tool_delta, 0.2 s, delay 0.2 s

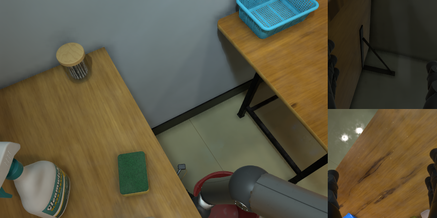R 728 465 368, 0 100 0, -96 0 29, 126, tips 0 -75 145, 23 74 147, 0 74 147, -23 74 147. L -104 942 283, -83 -7 55, 2 99 15, 126, tips 0 76 145, 23 -74 147, 0 -74 147, -23 -74 147. Camera 1496, -2 88 48, 100 3 0

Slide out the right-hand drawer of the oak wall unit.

R500500500500500500500 L509501496t500500500i500500500m500500500r500500500
